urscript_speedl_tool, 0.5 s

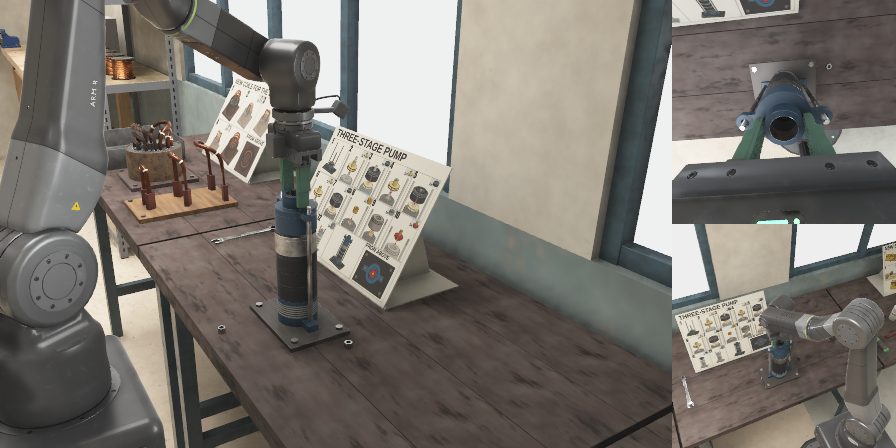R -70 357 1029, 0 100 0, 51 0 -86, 46. Base. Camera 606, 0 37 93, 100 0 0

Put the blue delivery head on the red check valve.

speedl(in_tool([-0.002, 0.001, 0.009, 0.00, 0.00, 0.00]), a=5)
rq_move(172)
set_base([0.000, 0.000, 0.000])
